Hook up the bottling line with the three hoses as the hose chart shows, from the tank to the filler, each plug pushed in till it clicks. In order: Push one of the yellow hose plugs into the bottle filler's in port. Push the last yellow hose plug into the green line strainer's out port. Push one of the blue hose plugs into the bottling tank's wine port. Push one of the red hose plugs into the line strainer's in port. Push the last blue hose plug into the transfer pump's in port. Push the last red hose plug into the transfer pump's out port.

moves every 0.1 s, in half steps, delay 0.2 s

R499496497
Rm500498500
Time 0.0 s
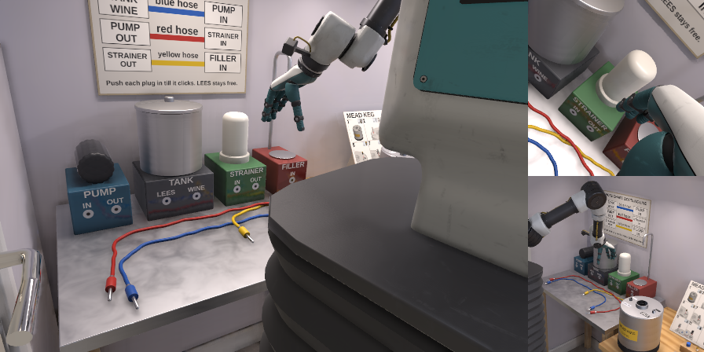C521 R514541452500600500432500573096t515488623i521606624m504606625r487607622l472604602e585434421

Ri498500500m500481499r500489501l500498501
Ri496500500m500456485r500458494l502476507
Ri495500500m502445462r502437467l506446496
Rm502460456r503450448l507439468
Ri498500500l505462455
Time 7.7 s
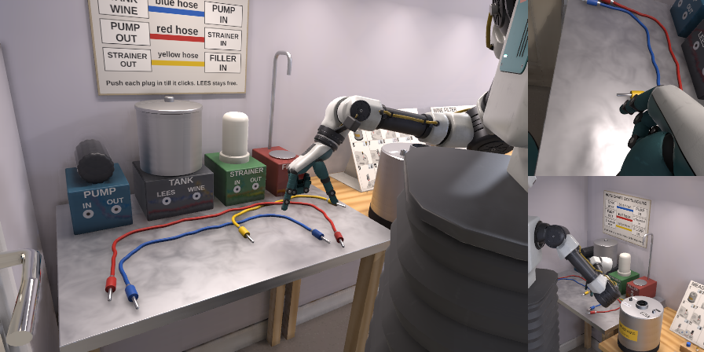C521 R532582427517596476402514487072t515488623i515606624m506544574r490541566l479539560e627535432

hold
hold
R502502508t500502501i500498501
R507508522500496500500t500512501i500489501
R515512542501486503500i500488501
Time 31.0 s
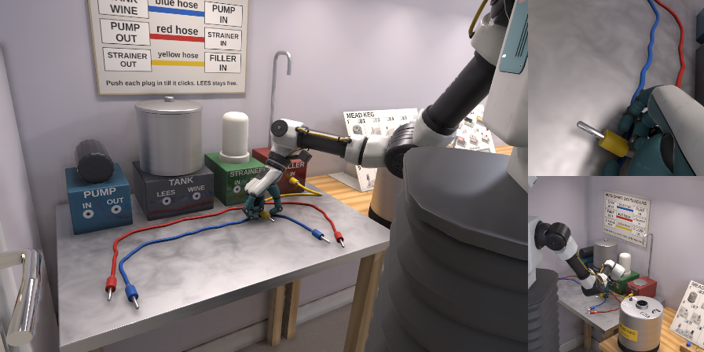C521 R507607451515598490413508452015t517526606i517568608m506544574r490540566l479539559e583547423

R500496500i501495500
R502496501t500502500i500495500
R502494501t500503500i500495500
R501494498t500504500i500495500
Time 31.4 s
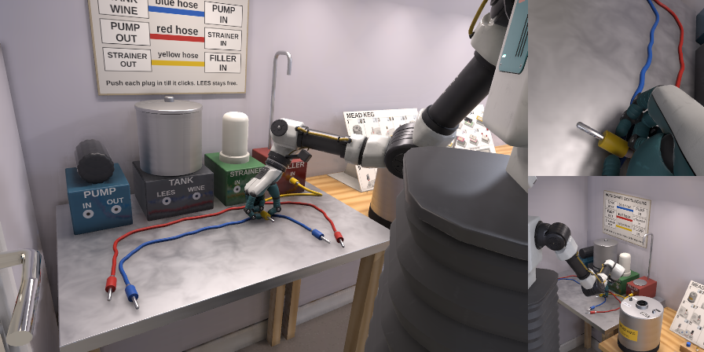C521 R507607452515598490413508452011t518528606i518563608m506544574r490540566l479539559e583547424

Rt500504500i501495500
Rt500502499i500497498
Rt501510495i502490494m500500497r500501498l500500498
Rt502517491i503484489r500500497
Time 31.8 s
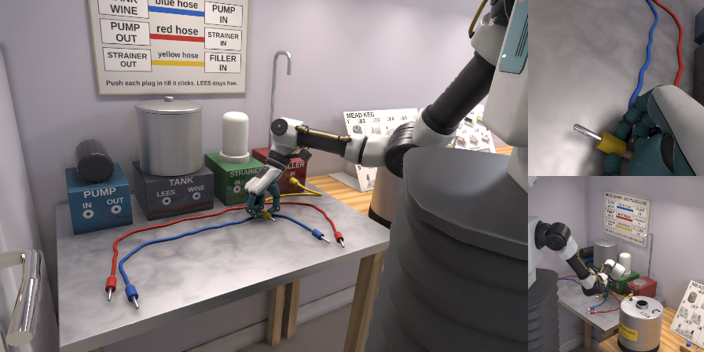C521 R507607452515598490413508452006t517530607i518559609m506544574r490540566l479539559e583547424

Rt502519490i504482488m500500497r500500497l501500497
Rt502520490i504480487m500500497r500500497
R499484497m500500497r500500497l501501498
R501470498m500500497r500500497l500500498
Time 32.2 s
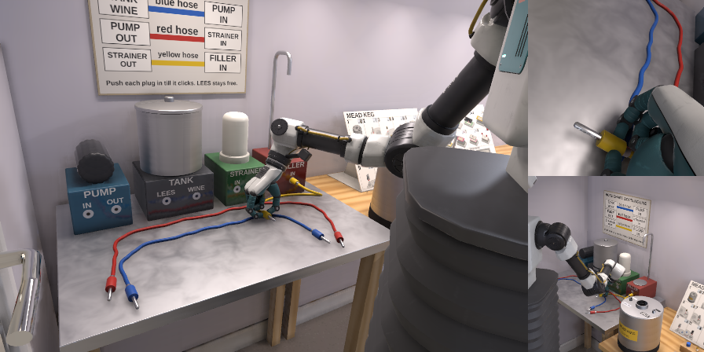C521 R507607452515598490413508452004t518533606i519559608m506544571r490540562l479539556e583547424

R501458498500508500500t502519489m500500497r500500497l500500498
R504452498500520500500
R505456496499538502500m500500497r500501497l500501498
R509464497498554503500
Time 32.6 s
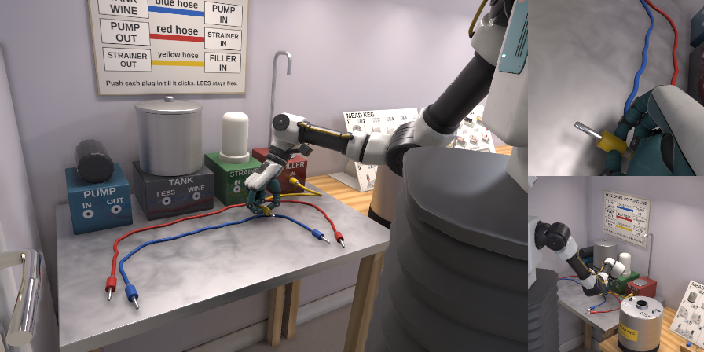C521 R507601452515598490411508455004t518533606i518559608m506544567r490540559l479539554e586547425

R509472497499566504500m500500497l500501498
R508476498499574504500i505479486m500501498r499501499
R508478496499578504500
R508480496499578504500
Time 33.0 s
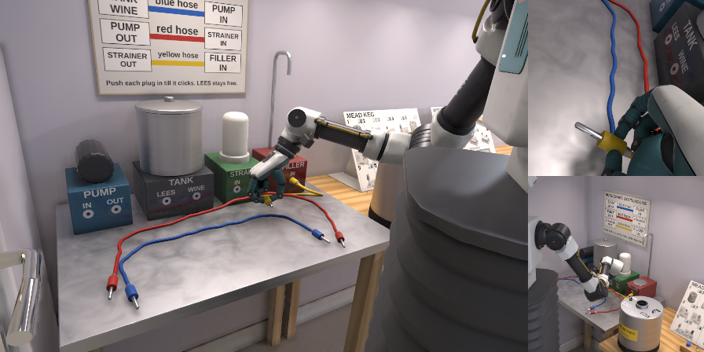C521 R508595451508599485401506491004t517533606i518559609m506544564r490541557l479541552e600548424

R508482496501578506500i505479485r500502499l500501499
R507486497501578506500
R508488498502578504500
R508492498502580504500
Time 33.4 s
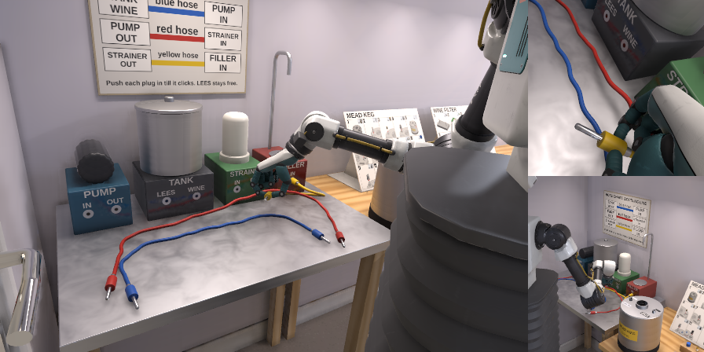C521 R510591451494598484413503548004t517533606i518559609m506545563r490543556l478542551e607552415

R508494498503580502500
R509498497503580502500
R508498498504578501500
R507500497504580501500
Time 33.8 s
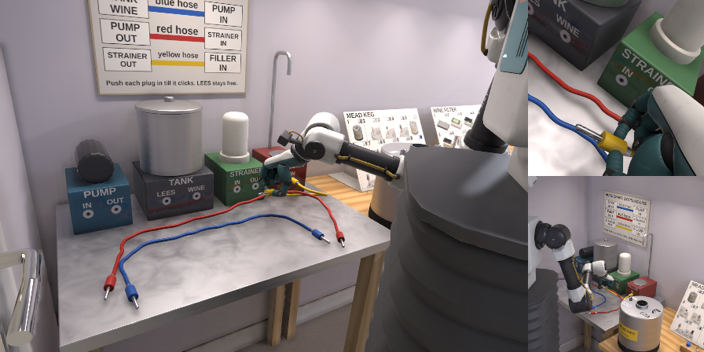C521 R511590452485598490444500583004t516533606i518559609m506545563r490543556l478542551e602558399

R506500499503580499500
R504502498504580498500
R503502499504580498500
R503504499504580498500
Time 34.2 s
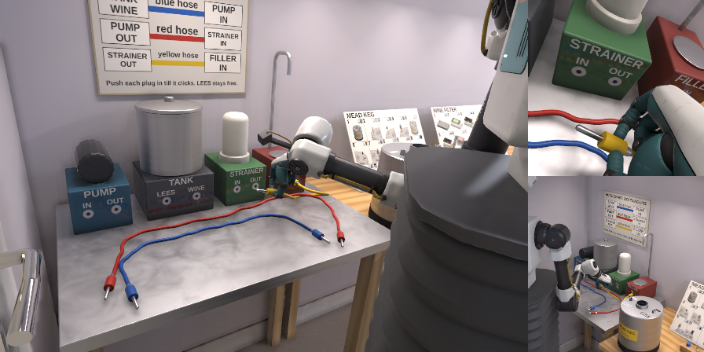C521 R512590452481598503500497600004t516533606i518559609m506545563r490543556l478542551e591560387

R502506501504580498500
R501506503505580496500
R499506504505580496500t506518490i505479484
R498508506502578497500
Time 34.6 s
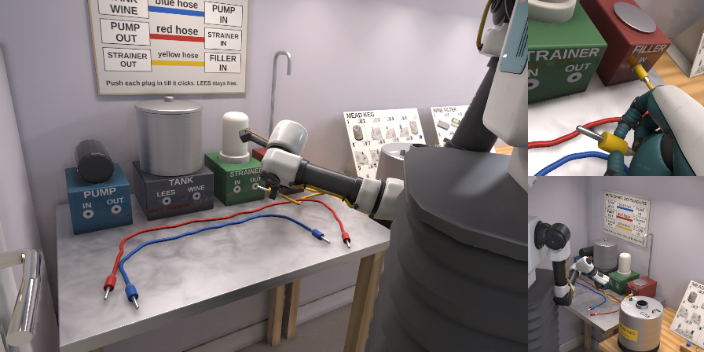C521 R513592453485598513545495589004t515533606i518559609m506545563r490543556l478542551e576558386

R497512512502564497500
R496516517501550498500
R495520518501530498500
R493516517
